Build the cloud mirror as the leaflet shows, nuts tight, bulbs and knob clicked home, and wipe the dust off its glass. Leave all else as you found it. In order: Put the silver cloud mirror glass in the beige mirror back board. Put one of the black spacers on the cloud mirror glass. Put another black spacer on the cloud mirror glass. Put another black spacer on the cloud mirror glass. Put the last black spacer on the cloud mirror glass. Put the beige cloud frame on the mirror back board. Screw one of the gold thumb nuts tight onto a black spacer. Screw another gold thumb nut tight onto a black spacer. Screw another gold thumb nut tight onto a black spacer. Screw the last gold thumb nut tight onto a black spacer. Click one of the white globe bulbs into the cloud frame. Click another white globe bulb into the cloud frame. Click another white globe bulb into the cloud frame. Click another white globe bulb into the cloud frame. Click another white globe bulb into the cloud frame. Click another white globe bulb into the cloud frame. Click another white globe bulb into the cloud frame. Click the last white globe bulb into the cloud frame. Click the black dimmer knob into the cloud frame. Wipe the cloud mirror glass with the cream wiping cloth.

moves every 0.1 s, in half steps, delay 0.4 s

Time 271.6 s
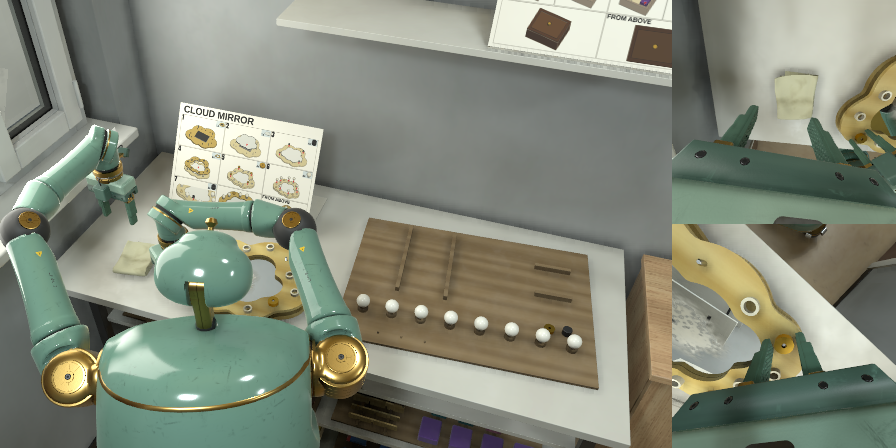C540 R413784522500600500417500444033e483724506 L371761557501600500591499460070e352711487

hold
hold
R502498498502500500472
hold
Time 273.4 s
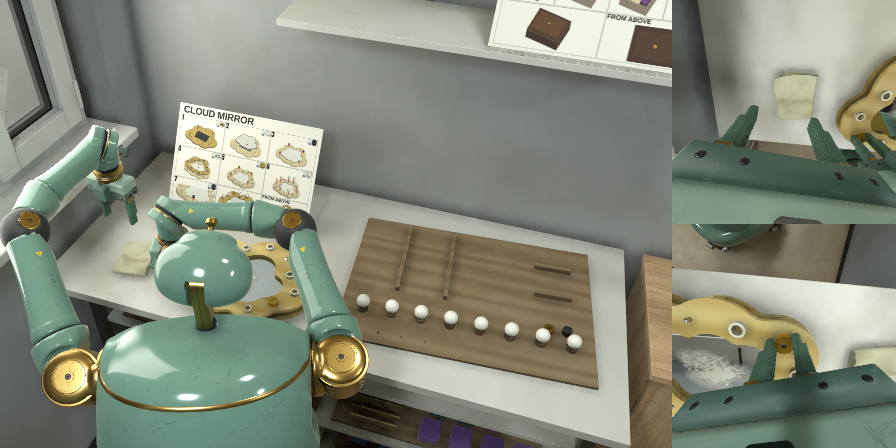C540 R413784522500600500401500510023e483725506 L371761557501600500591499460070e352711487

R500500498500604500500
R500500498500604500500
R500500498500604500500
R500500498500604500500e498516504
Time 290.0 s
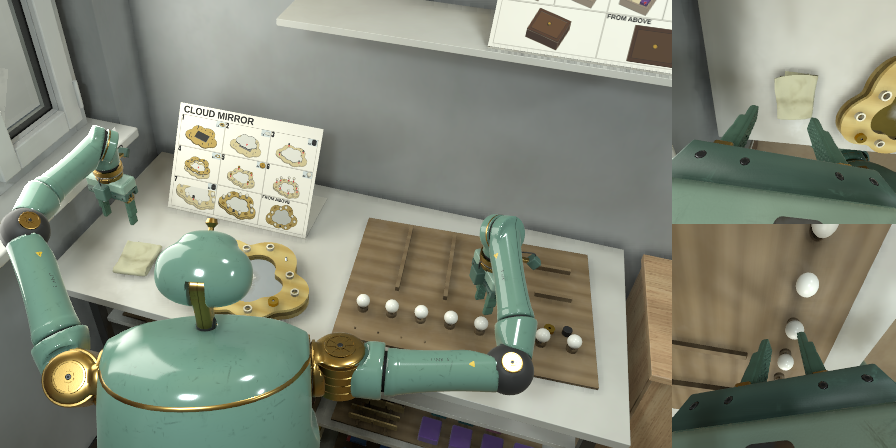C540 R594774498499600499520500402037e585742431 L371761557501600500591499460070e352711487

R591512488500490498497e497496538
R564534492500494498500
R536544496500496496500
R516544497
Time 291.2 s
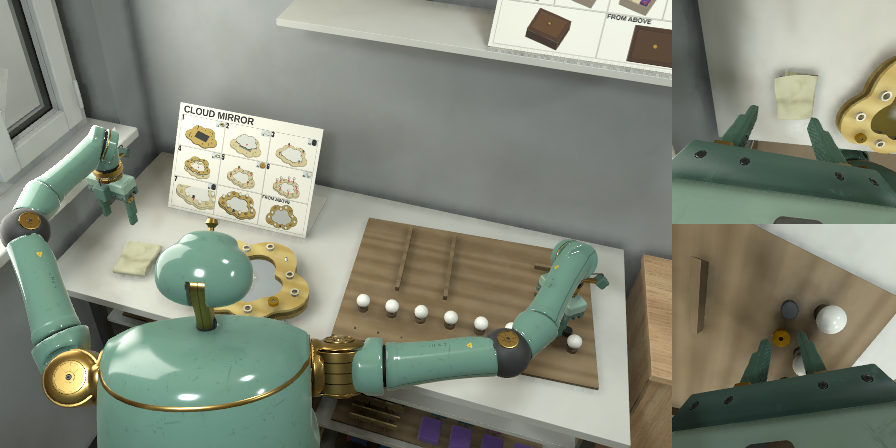C540 R632787494500600499535499406038e585740438 L371761557501600500591499460070e352711487

hold
hold
hold
hold
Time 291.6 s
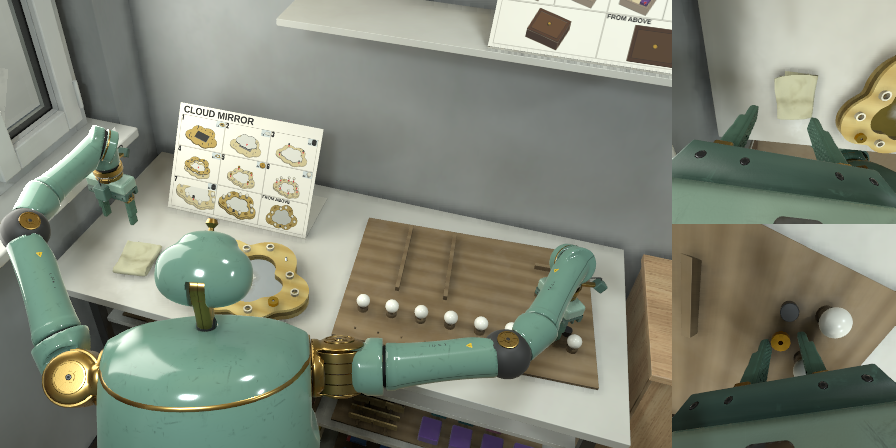C540 R632790493500600500535499406038e585740438 L371761557501600500591499460070e352711487

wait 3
R500500504500500500497
R501500508500500500490
R500500506500500500495
hold
hold
R500498498500500500470
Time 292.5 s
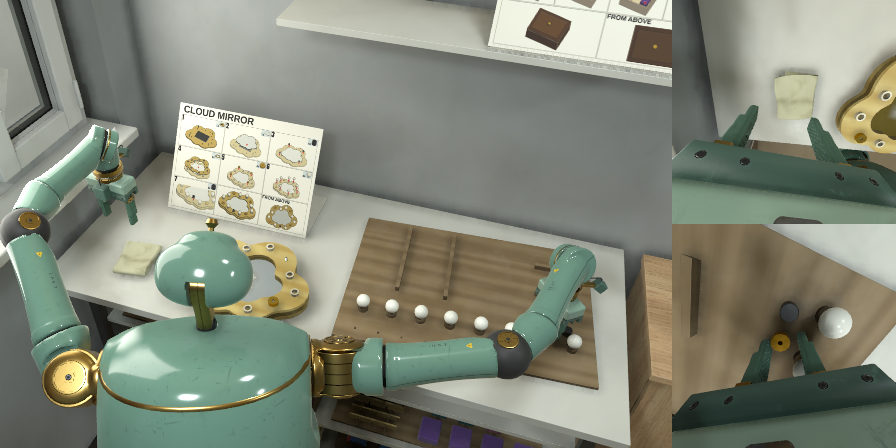C540 R632790494501600500535499406028e585741439 L371761557501600500591499460070e352711487

hold
hold
hold
hold
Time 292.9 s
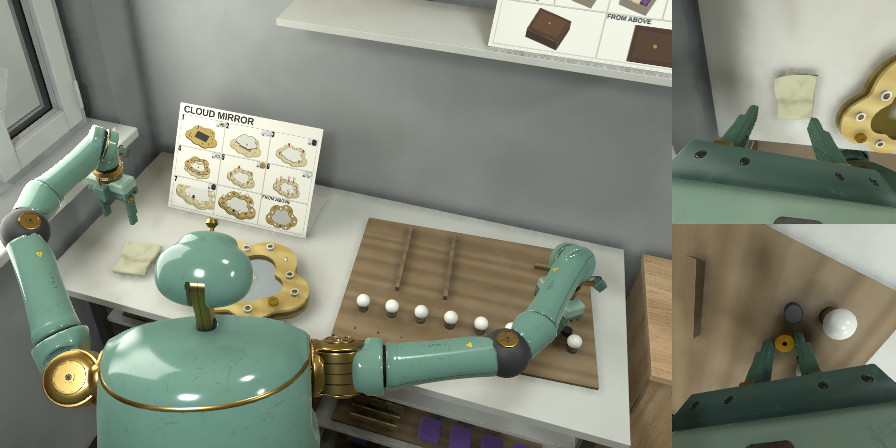C540 R632790495500600499535499406029e585741439 L371761557501600500591499460070e352711487

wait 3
R500494498
R500488500
R500480500
R500472500
R500466498
R500462498
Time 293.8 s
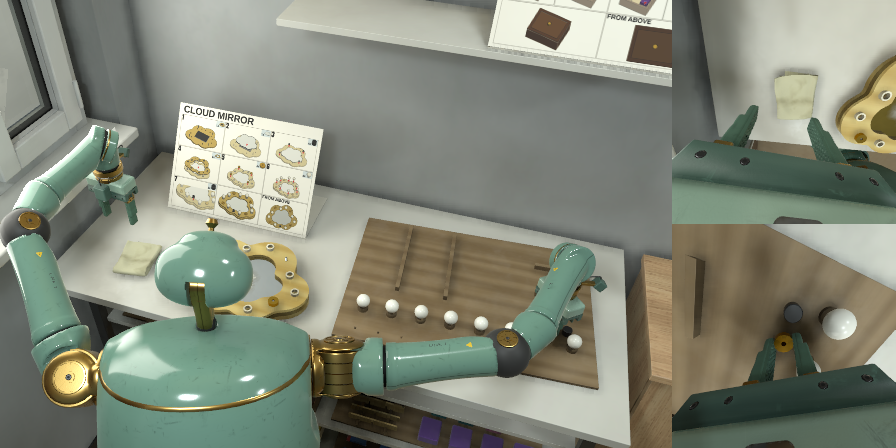C540 R632789495500600499535499406025e585741439 L371761557501600500591499460070e352711487

R498454498500492500500
R494450500500484500500
R472460508500476500500
R449476516500468500500
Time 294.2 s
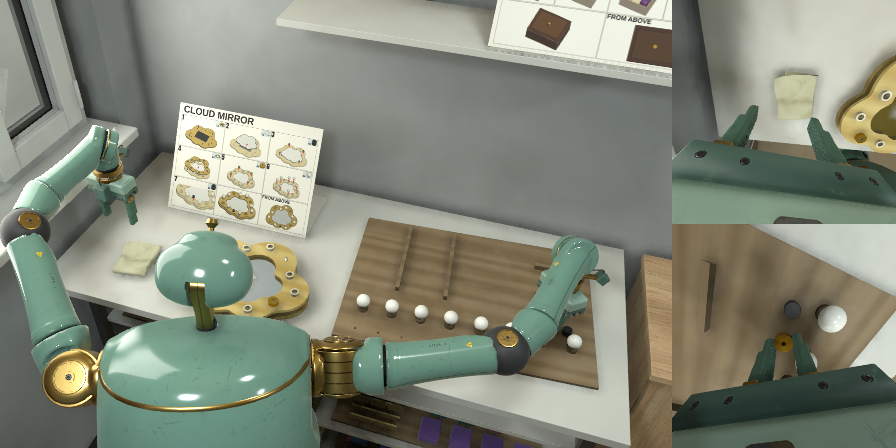C540 R632783495501600499535499406025e585741441 L371761557501600500591499460070e352711487

R433488521500464500500
R425496521500462502500
R423502523500462504500
R425502523500464502500
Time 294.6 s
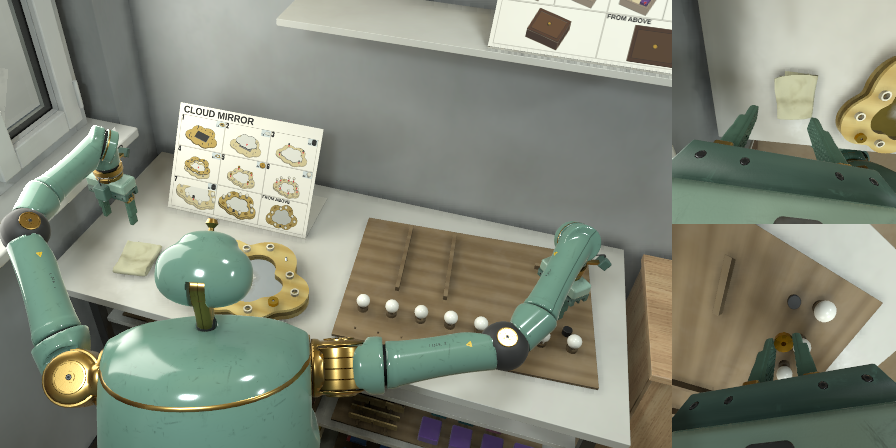C540 R628774496501600500548499412025e585738440 L371761557501600500591499460070e352711487

R423502523500464502500
R423500521500462502500
R423498521500462502500
R423498521500464502500
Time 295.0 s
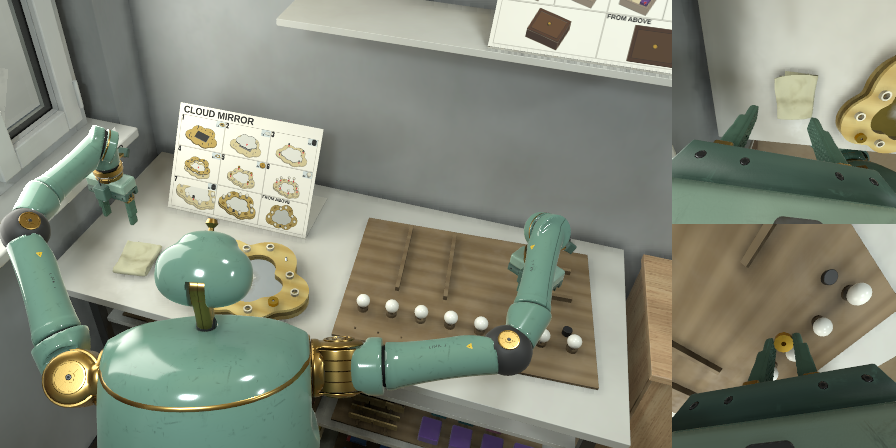C540 R614773501501600500568499427025e585737437 L371761557501600500591499460070e352711487

R421500523500464502500
R421502523500462502500e502524528
R423500523500462502500
R425498523500464502500
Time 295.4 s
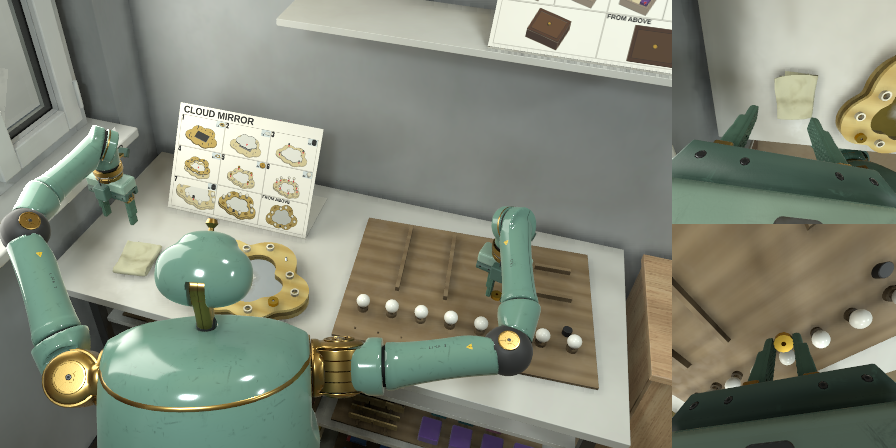C540 R598773506501600499586499449025e585737437 L371761557501600500591499460070e352711487

R425500523500464502500
R425502523500464502500e494546555
R425500523500464500500
R423496523500462500500e486516555
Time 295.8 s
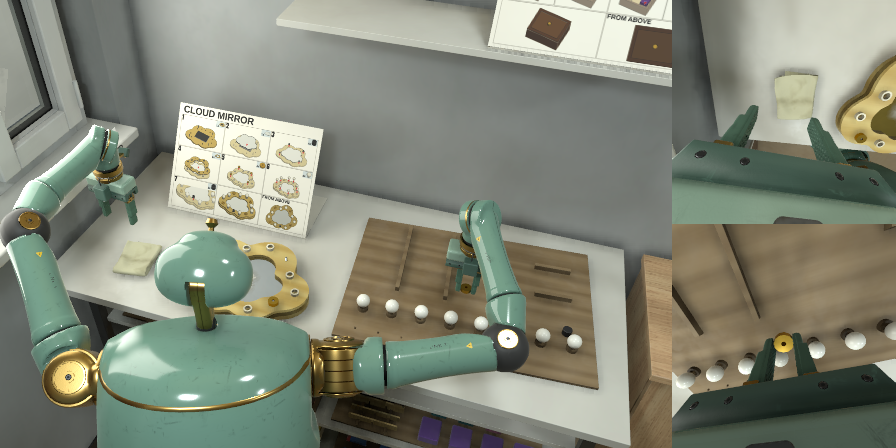C540 R581773511501600500597499475025e585741443 L371761557501600500591499460070e352711487

R423498523500462500500
R425498521500464502500e483500549
R425500521500464502500
R425498523500462502500e479492550
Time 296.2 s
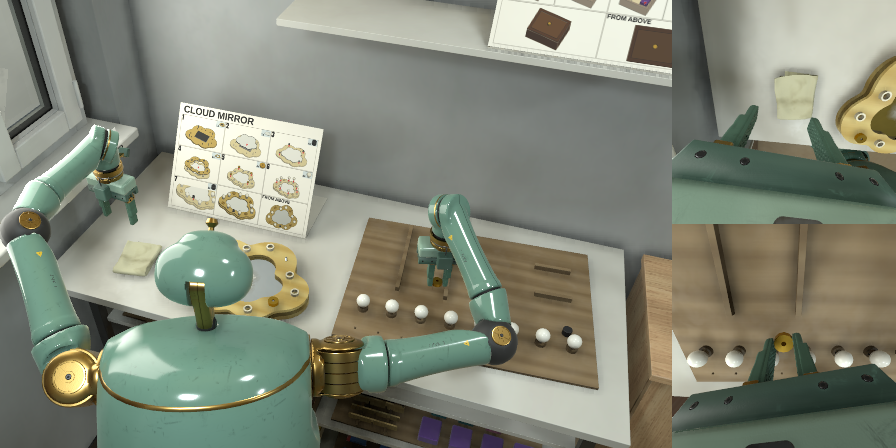C540 R564773517501600500600499502025e583750454 L371761557501600500591499460070e352711487

R426498525500462500500
R425498523500464500500e473486550
R425500523500464502500
R425496523502464502500e469482548
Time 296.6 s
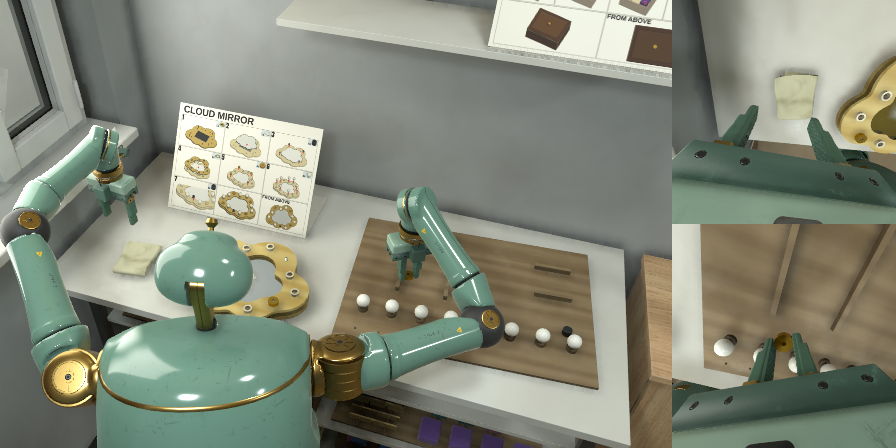C540 R547773522501600500595500530025e580751466 L371761557501600500592499460070e352711487

R425498523500464502500e467478548
R426498525500464502500e463476547
R425500523500462502500e461476545
R425498521502464502500
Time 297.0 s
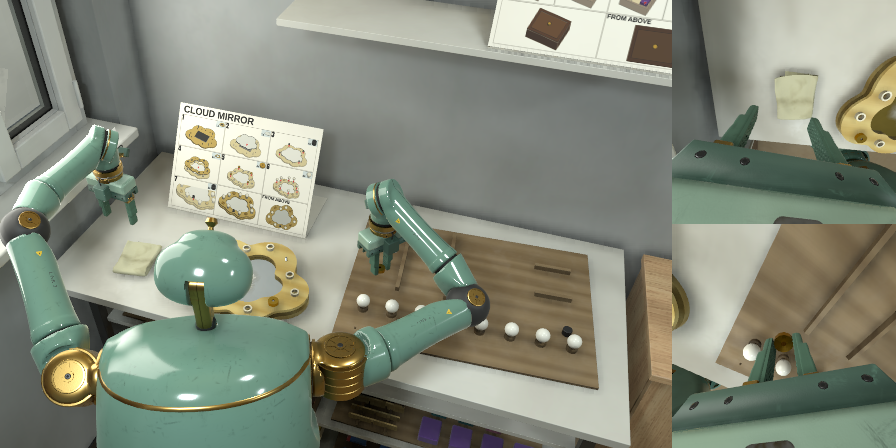C540 R531773527501600499583500556025e573748477 L371761557501600500592499460070e352711487

R425500523502464502500e453484545
R426500525500464502500
R425498523500464502500
R423498521500462500500
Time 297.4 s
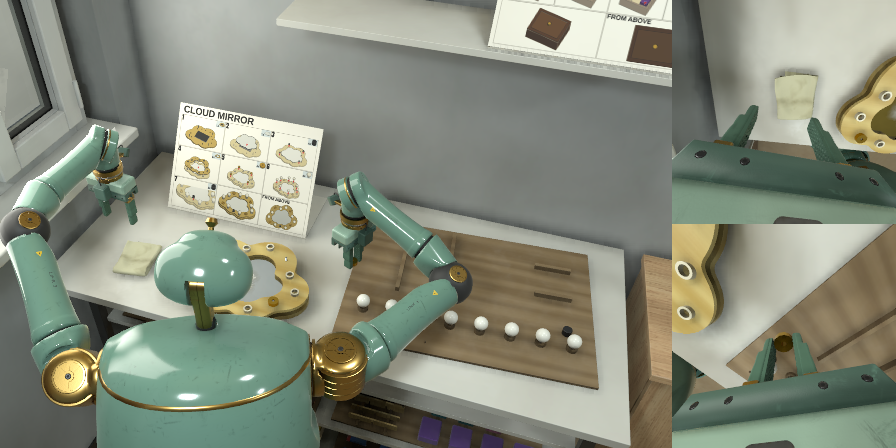C540 R515773533501600499564500577025e565743488 L371760557501600500591499460070e352711487

R425498523502462500500
R427496523502464502500
R431498521500466502500
R437500518500470502500
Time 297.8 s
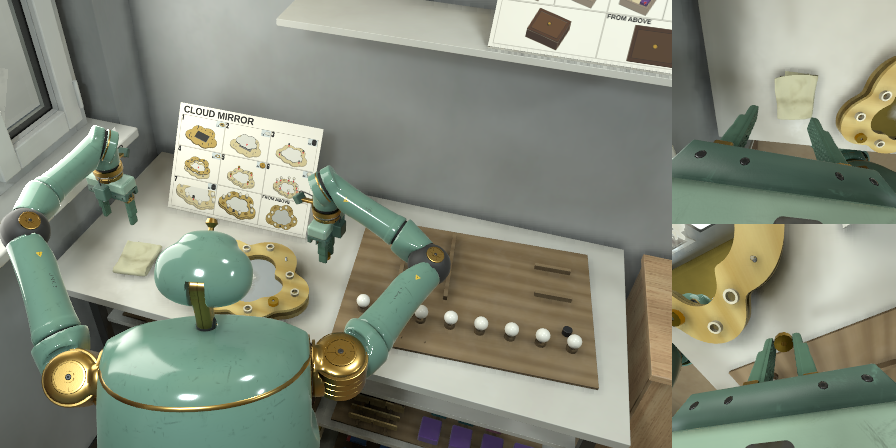C540 R498774538500600499540501592025e554739498 L371761557501600500591499460070e352711487

R451498515502476502500
R468498508502482500500
R484498503
R496498500500498502500
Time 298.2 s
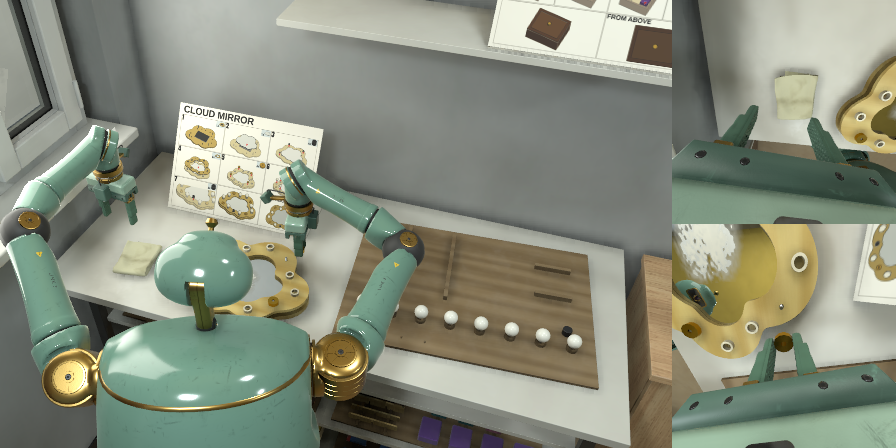C540 R482773543501600499513501599025e541737506 L371761557501600500591499460070e352711487

R500498500
hold
hold
hold
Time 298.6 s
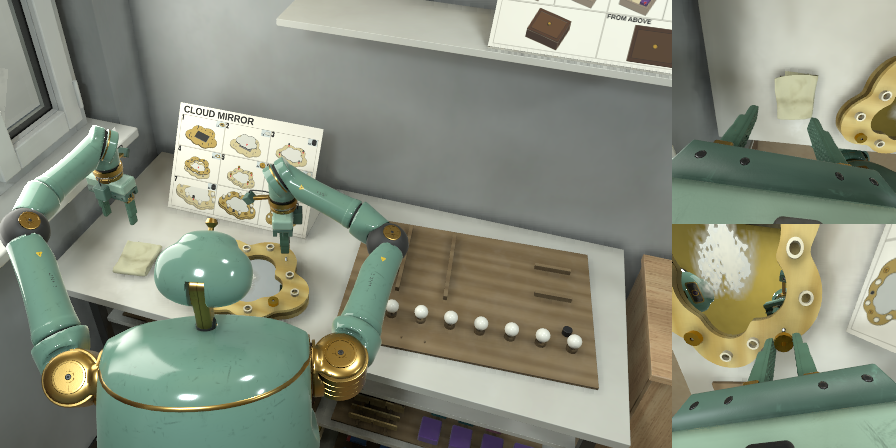C540 R474774546501600500500500600025e534735508 L371761557501600500591499460070e352711487

R502506496
R504512494
R504516496
R502518498
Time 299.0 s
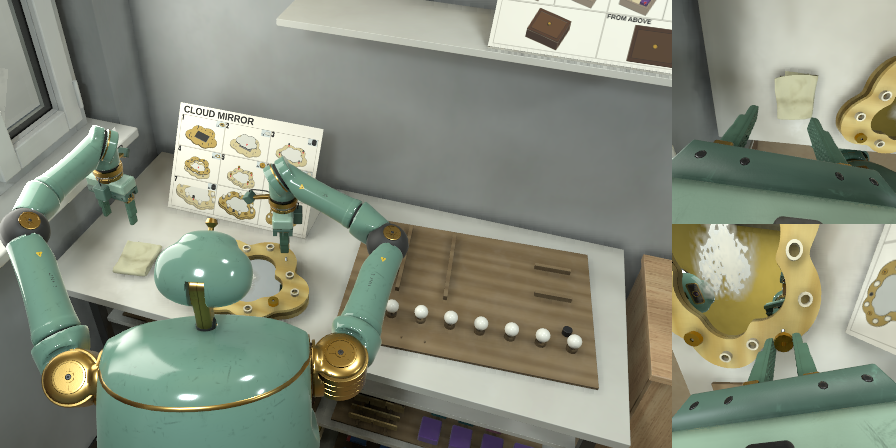C540 R474774546500600500499500600025e534736508 L371761557501600500591499460070e352711487

R500516498
R500514498
R500512498
R500512498
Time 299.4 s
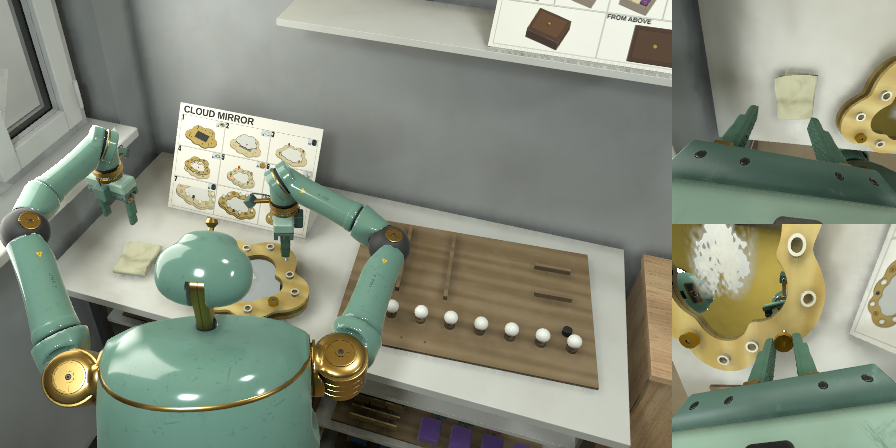C540 R475777545500600500499500600025e535737508 L371761557501600500591499460070e352711487

R500510500
R502508500
R502512500
R502514500
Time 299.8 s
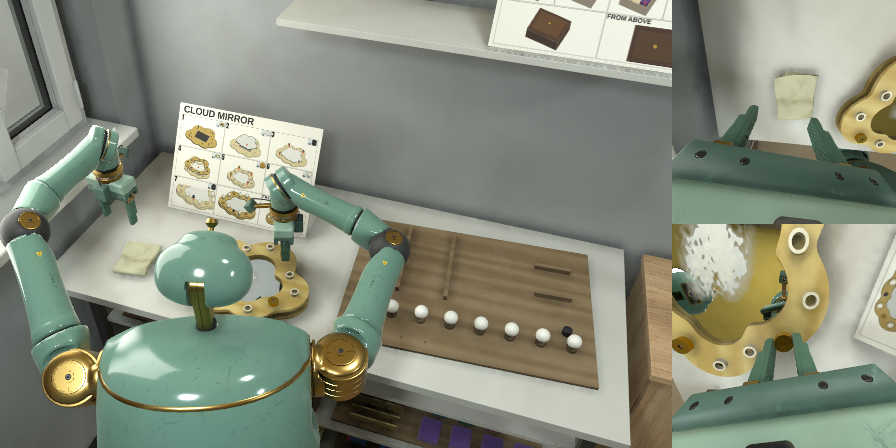C540 R475780545500600500499500600025e535740508 L371761557501600500591499460070e352711487

hold
hold
hold
hold
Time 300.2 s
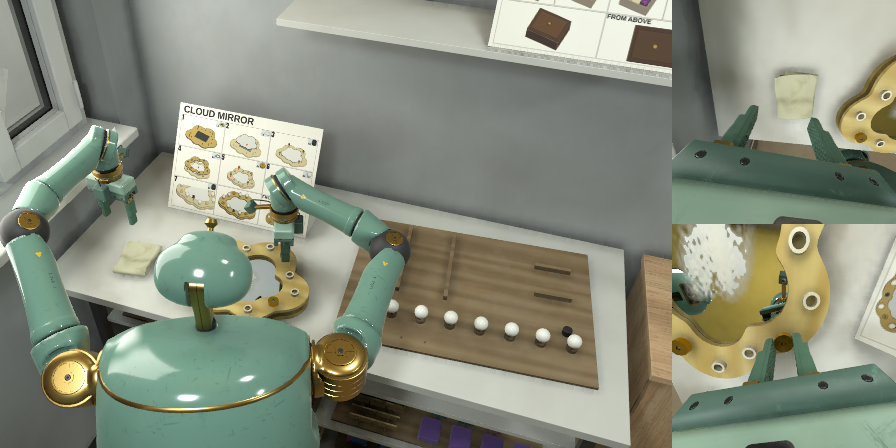C540 R474781545500600500499500600025e535740508 L371760556501600500592499460070e352711487

hold
R502508500
R502502500
R502498502
R502496502
hold
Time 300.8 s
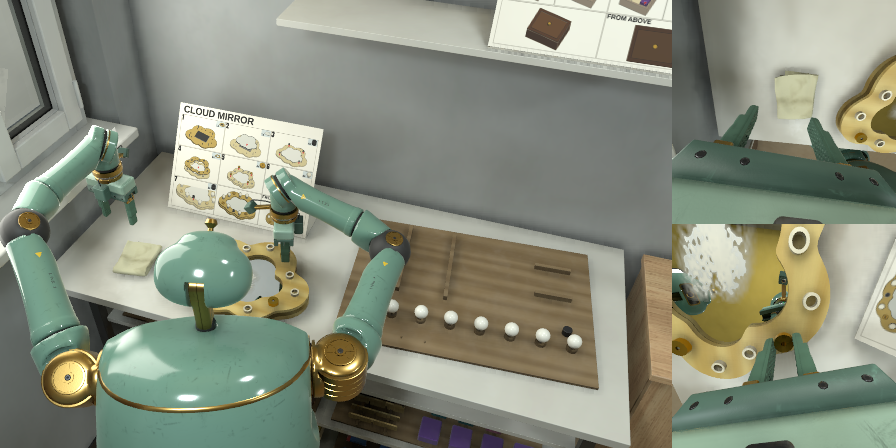C540 R474781545500600500499500600025e535740508 L371761557501600500591499460070e352711487

hold
hold
hold
hold
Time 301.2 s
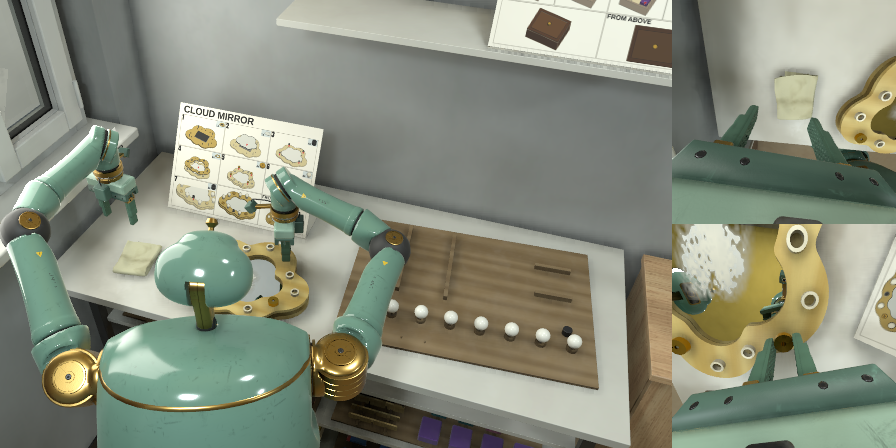C540 R475780546500600500500500600025e535740508 L371761557501600500591499460070e352711487

R500500498
R500504498
R500506498e498512502
hold
R500506500
R500506500
hold
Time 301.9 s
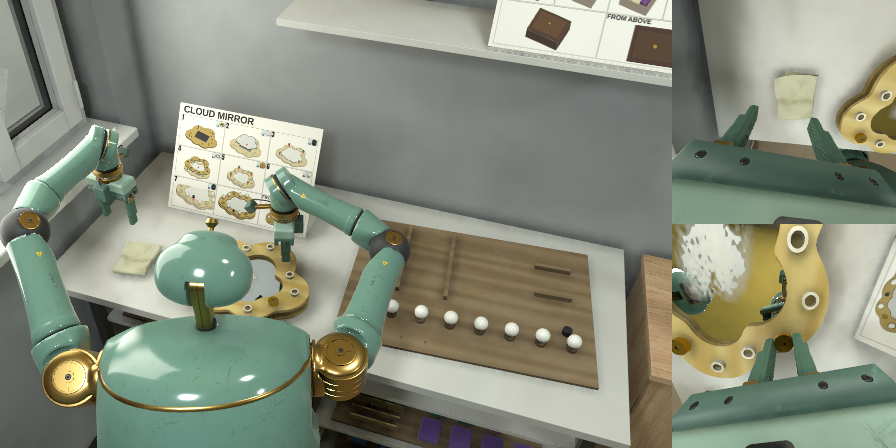C540 R475781546500600500499500600025e535740508 L371761557501600500591499460070e352711487

hold
hold
hold
hold
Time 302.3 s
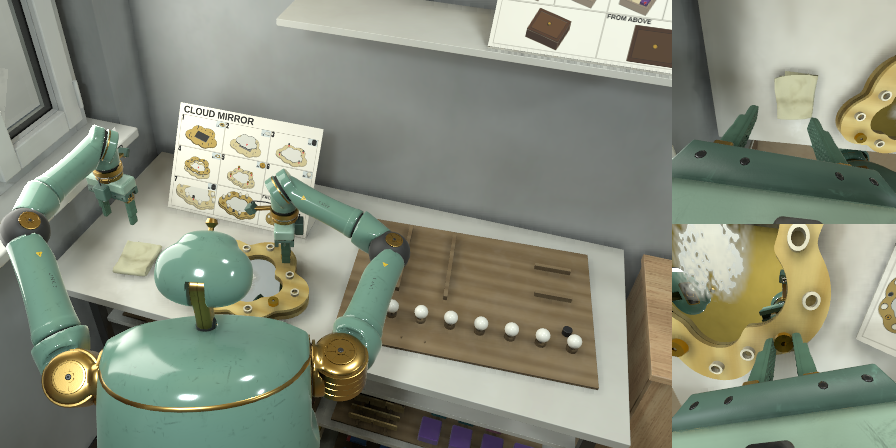C540 R475782546500600500499500600025e535742509 L371761557501600500591499460070e352711487

R500500498
R500502498500504500500
R500502500500522500500
R500502500500544500500
R500502500500570500500
R500502500500590498500
R500502500500598498500
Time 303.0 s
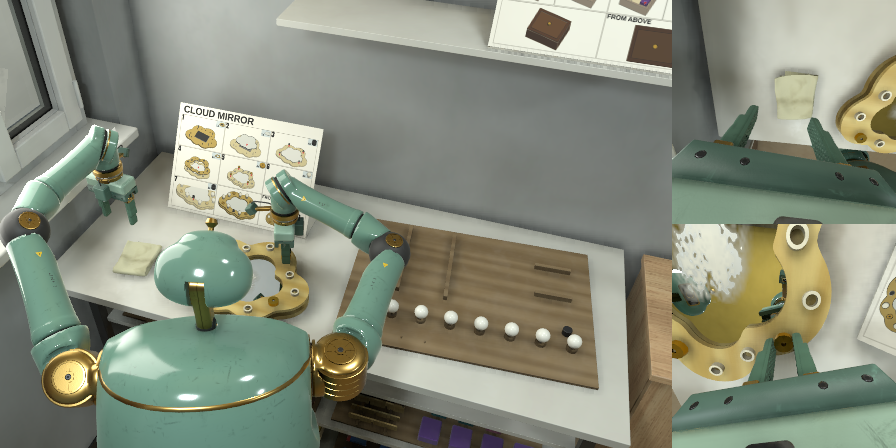C540 R475782546500600500503500600025e535742509 L371761557501600500592499460070e352711487

R500502500502600500500
R500502500502602500500e500506500
R500502502502602500500e500496500
R500502502502602500500
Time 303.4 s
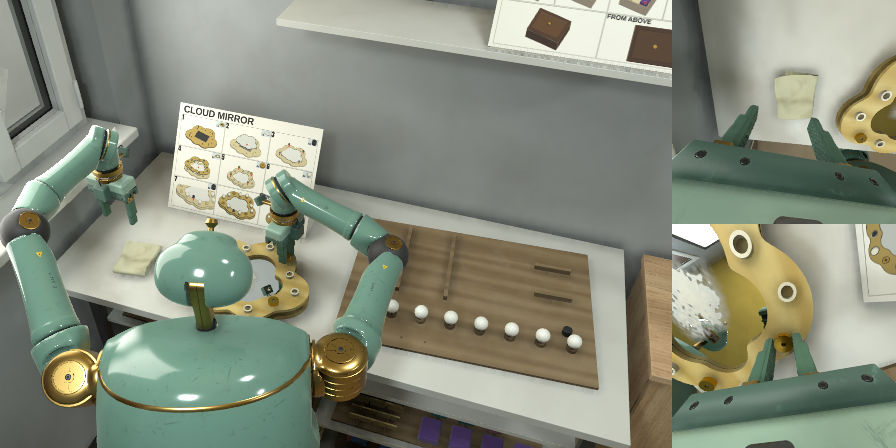C540 R475782545500600499555500583025e535744509 L371761557501600500591499460070e352711487

R502502502500602498500e500500500
R502502502500602498500
R502502502502602498500e500498500
R502502502502600498500e502494500
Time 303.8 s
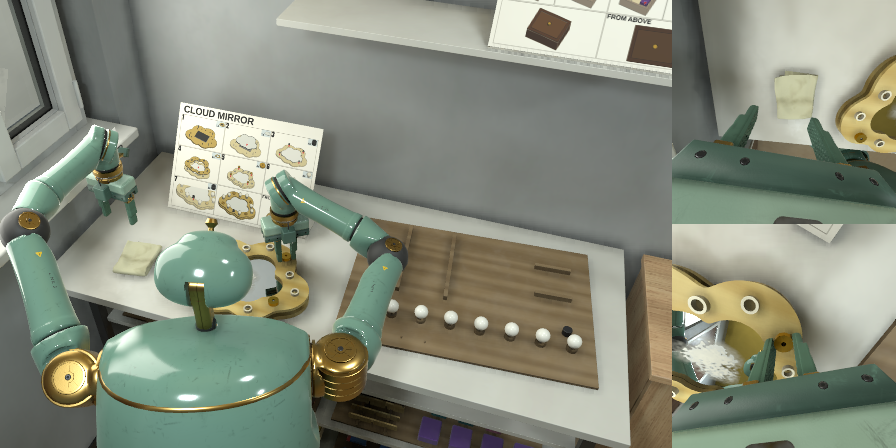C540 R475782545500600500599500513025e534746509 L371761557501600500592499460070e352711487

R504502502502602498500
R504502502500602498500e500500500
R504502500500602500500e502494498
R504502500500602498500
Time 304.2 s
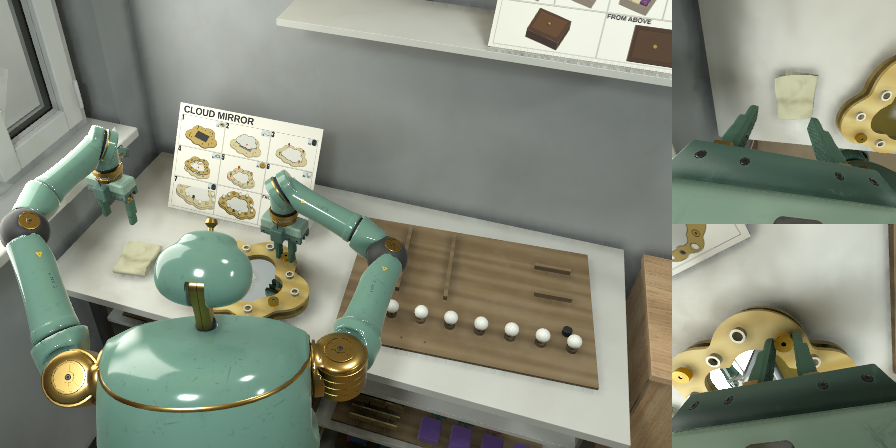C540 R475782545500600500586500449025e534746509 L371761557501600500592499460070e352711487

R504502500500602498500e500500500
R504502500500602500500
R504502500500602500500e500500500
R504502498500602498500
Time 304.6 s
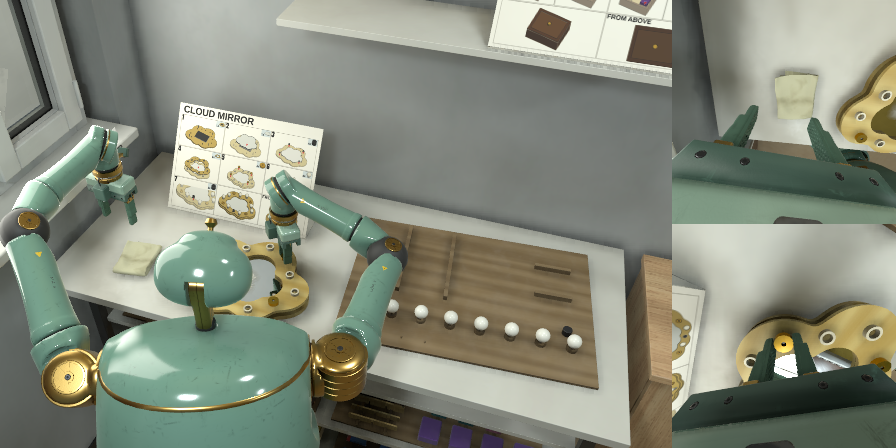C540 R474783546500600500517500402025e534746509 L371761557501600500592499460070e352711487

R504502498500598498500
R504500498500580500500
R504500498500558500500
R502500498500532498500
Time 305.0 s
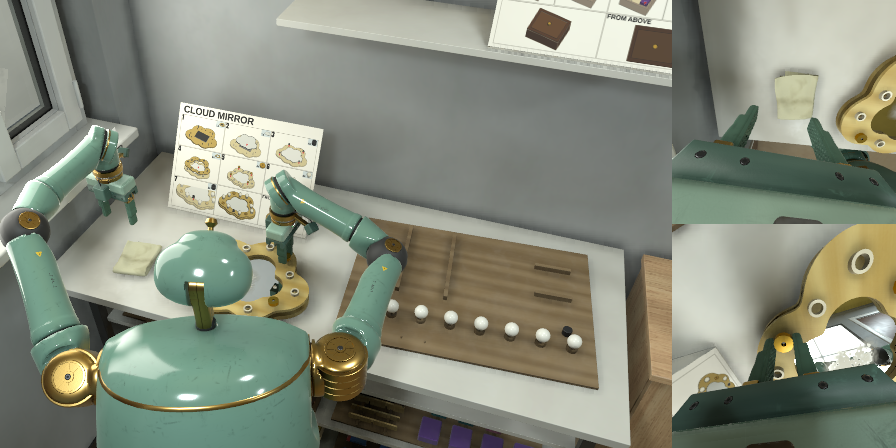C540 R475783546500600500453500412025e534746509 L371761557501600500591499460070e352711487

hold
hold
hold
hold
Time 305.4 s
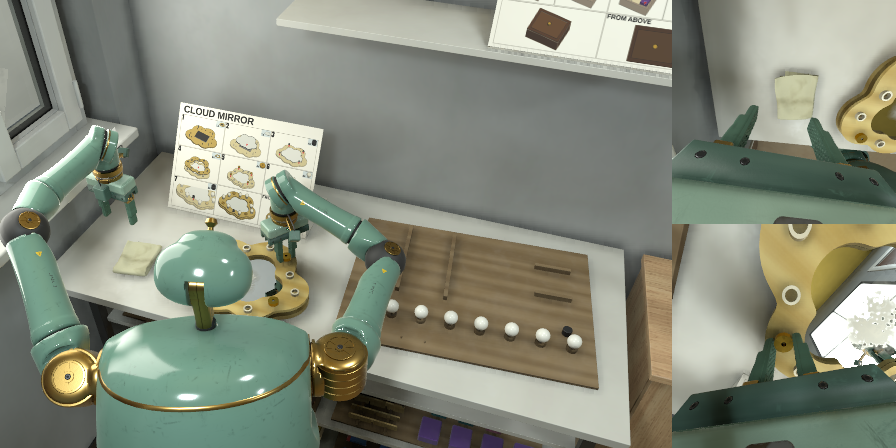C540 R475783546500600500415500448025e534749509 L371761557501600500592499460070e352711487

R502500498500500500514
R502500498500500500508
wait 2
R500498498500488500500
R500498498500468500500
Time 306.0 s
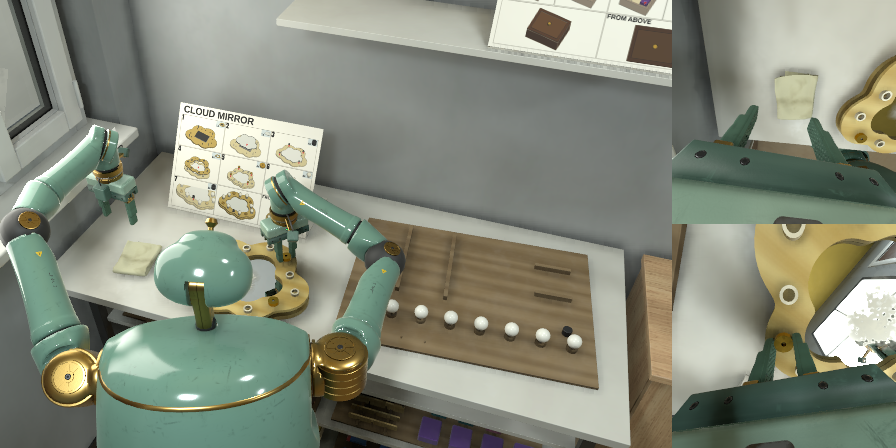C540 R475783546500600500414500449036e534749509 L371761557501600500591499460070e352711487

R502498498500442500500
R500498498500416500500
R500498498500402500500
R500498500500398500500
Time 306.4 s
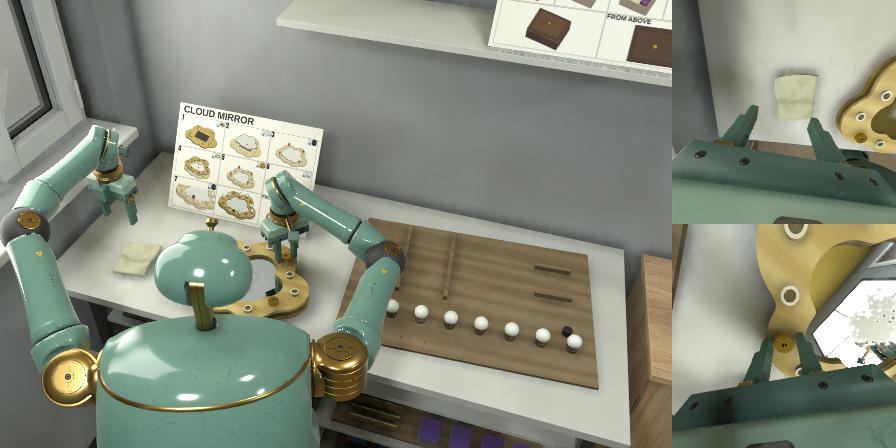C540 R475783546500600500416500446033e534749509 L371761557501600500591499460070e352711487

R502498500500396500500
R502498498500396500500
R500498498500396500500
R500498500500396500500
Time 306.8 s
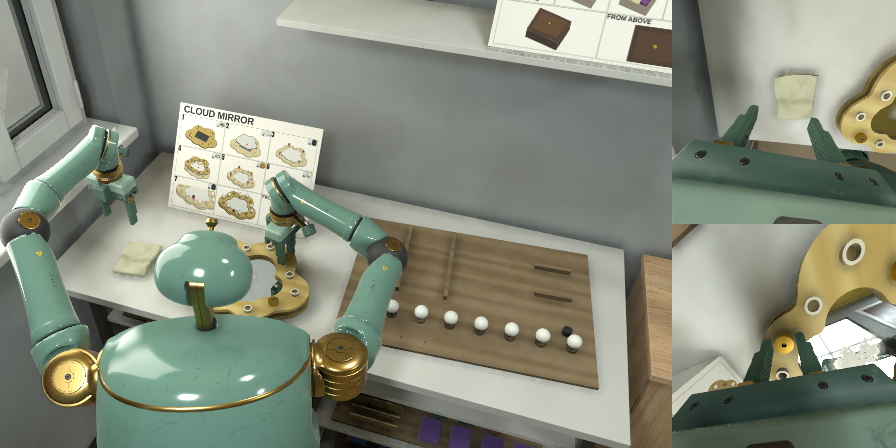C540 R475783545500600500459500409033e535745509 L371761557501600500591499460070e352711487

R500498500500396500500
R500498498500396500500
R500498498500396500500
R500498498500398502500
